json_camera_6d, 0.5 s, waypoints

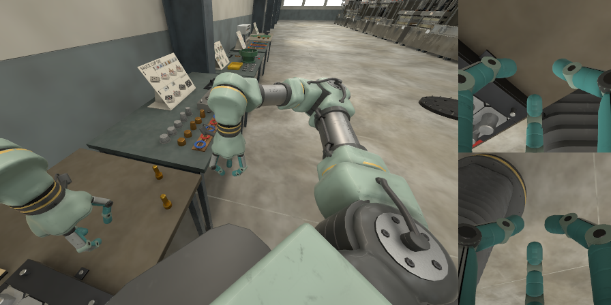R -1 53 488, -1 72 69, 90 -30 32, 26, tips 0 -21 146, 18 10 146, -19 11 146. L -338 197 385, -1 72 69, 43 -62 65, 43, tips 0 30 146, 26 -15 146, -26 -15 146. Base. Camera 493, 0 -73 -69
{"right": {"position": [-0.001, 0.053, 0.488], "rotation": [-0.436, -0.622, 0.651, 0.900, -0.297, 0.319], "gripper": 0.026, "thumb": [0.000, -0.021, 0.146], "index": [0.018, 0.010, 0.146], "middle": [-0.019, 0.011, 0.146]}, "left": {"position": [-0.338, 0.197, 0.385], "rotation": [-0.901, -0.302, 0.311, 0.434, -0.619, 0.655], "gripper": 0.043, "thumb": [0.000, 0.030, 0.146], "index": [0.026, -0.015, 0.146], "middle": [-0.026, -0.015, 0.146]}, "base": [0.000, 0.000, 0.000]}

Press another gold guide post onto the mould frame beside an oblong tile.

{"right": {"position": [-0.001, 0.053, 0.488], "rotation": [-0.436, -0.622, 0.651, 0.900, -0.297, 0.319], "gripper": 0.026, "thumb": [0.000, -0.021, 0.146], "index": [0.017, 0.010, 0.146], "middle": [-0.018, 0.011, 0.146]}, "left": {"position": [-0.338, 0.197, 0.385], "rotation": [-0.901, -0.302, 0.311, 0.434, -0.620, 0.654], "gripper": 0.043, "thumb": [0.000, 0.030, 0.146], "index": [0.026, -0.015, 0.146], "middle": [-0.026, -0.015, 0.146]}, "base": [0.000, 0.002, -0.060]}
